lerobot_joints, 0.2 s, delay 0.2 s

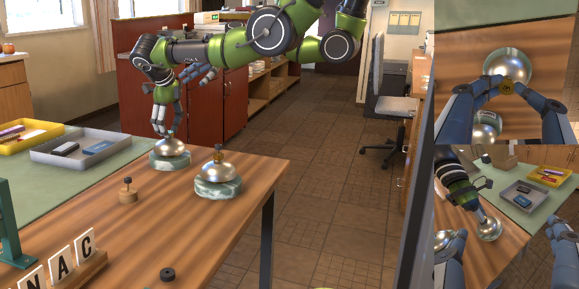R joints 14 8 91 69 -104 30, 591 -146 213, 61 58 -54, 65 -76 -7, 126, tips 0 -75 146, 12 74 147, -12 74 147. L joints -14 33 52 39 -90 81, 617 17 96, 1 2 -100, -36 -93 -2, 17, tips 0 19 144, 12 -13 145, -12 -16 146. Torso joints 742. Camera 216 1053 465, 23 -91 -35, -97 -24 0
{"right_j1.pos": 14.3, "right_j2.pos": 7.5, "right_j3.pos": 91.1, "right_j4.pos": 69.5, "right_j5.pos": -103.6, "right_j6.pos": 29.7, "right_grip.pos": 100, "right_thumb_x.pos": 0.0, "right_thumb_y.pos": -74.8, "right_thumb_z.pos": 145.6, "right_index_x.pos": 11.5, "right_index_y.pos": 73.6, "right_index_z.pos": 146.7, "right_middle_x.pos": -11.5, "right_middle_y.pos": 73.6, "right_middle_z.pos": 146.7, "left_j1.pos": -14.2, "left_j2.pos": 33.1, "left_j3.pos": 51.7, "left_j4.pos": 38.6, "left_j5.pos": -89.9, "left_j6.pos": 81.1, "left_grip.pos": 13, "left_thumb_x.pos": 0.0, "left_thumb_y.pos": 19.2, "left_thumb_z.pos": 144.0, "left_index_x.pos": 11.5, "left_index_y.pos": -13.3, "left_index_z.pos": 145.0, "left_middle_x.pos": -11.5, "left_middle_y.pos": -15.8, "left_middle_z.pos": 145.7, "t1.pos": 741.9}

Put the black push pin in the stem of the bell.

{"right_j1.pos": 14.3, "right_j2.pos": 7.4, "right_j3.pos": 91.3, "right_j4.pos": 69.5, "right_j5.pos": -103.6, "right_j6.pos": 29.7, "right_grip.pos": 100, "right_thumb_x.pos": 0.0, "right_thumb_y.pos": -74.8, "right_thumb_z.pos": 145.6, "right_index_x.pos": 11.5, "right_index_y.pos": 73.6, "right_index_z.pos": 146.8, "right_middle_x.pos": -11.5, "right_middle_y.pos": 73.6, "right_middle_z.pos": 146.8, "left_j1.pos": -14.5, "left_j2.pos": 38.5, "left_j3.pos": 42.6, "left_j4.pos": 36.2, "left_j5.pos": -98.1, "left_j6.pos": 65.4, "left_grip.pos": 24, "left_thumb_x.pos": 0.0, "left_thumb_y.pos": 25.1, "left_thumb_z.pos": 146.0, "left_index_x.pos": 11.5, "left_index_y.pos": -24.3, "left_index_z.pos": 147.1, "left_middle_x.pos": -11.5, "left_middle_y.pos": -24.6, "left_middle_z.pos": 146.6, "t1.pos": 742.0}
